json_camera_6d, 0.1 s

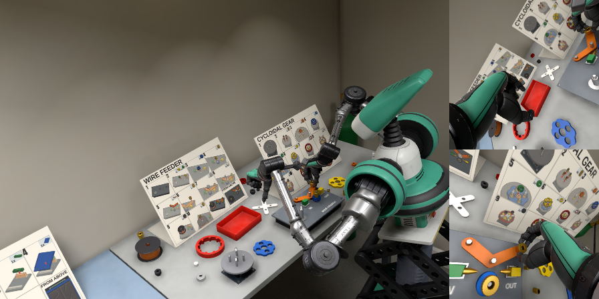R 374 140 1951, 12 88 46, -40 -39 83, 17, tips 15 31 124, 24 63 125, 6 63 124, -10 43 56, -22 42 51. L 135 161 1697, -4 85 53, 26 52 -81, 33, tips 15 -14 124, 15 -79 126, 7 -44 74, -10 -41 66, -21 -39 59. Base. Camera 1169, -12 -87 -48
{"right": {"position": [0.374, 0.140, 1.951], "rotation": [-0.911, 0.281, -0.302, -0.396, -0.388, 0.832], "gripper": 0.017, "thumb": [0.015, 0.031, 0.124], "index": [0.024, 0.063, 0.125], "middle": [0.006, 0.063, 0.124], "ring": [-0.010, 0.043, 0.056], "little": [-0.022, 0.042, 0.051]}, "left": {"position": [0.135, 0.161, 1.697], "rotation": [0.965, -0.101, 0.243, 0.259, 0.521, -0.813], "gripper": 0.033, "thumb": [0.015, -0.014, 0.124], "index": [0.015, -0.079, 0.126], "middle": [0.007, -0.044, 0.074], "ring": [-0.010, -0.041, 0.066], "little": [-0.021, -0.039, 0.059]}, "base": [0.000, 0.000, 0.000]}

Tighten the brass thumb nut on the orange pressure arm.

{"right": {"position": [0.373, 0.139, 1.951], "rotation": [-0.957, 0.228, -0.178, -0.263, -0.434, 0.861], "gripper": 0.019, "thumb": [0.015, 0.029, 0.124], "index": [0.024, 0.064, 0.125], "middle": [0.006, 0.064, 0.124], "ring": [-0.011, 0.043, 0.056], "little": [-0.021, 0.041, 0.051]}, "left": {"position": [0.135, 0.161, 1.697], "rotation": [0.965, -0.102, 0.242, 0.259, 0.523, -0.812], "gripper": 0.033, "thumb": [0.015, -0.013, 0.125], "index": [0.015, -0.080, 0.126], "middle": [0.007, -0.044, 0.073], "ring": [-0.010, -0.041, 0.066], "little": [-0.021, -0.039, 0.059]}, "base": [0.000, 0.000, 0.000]}
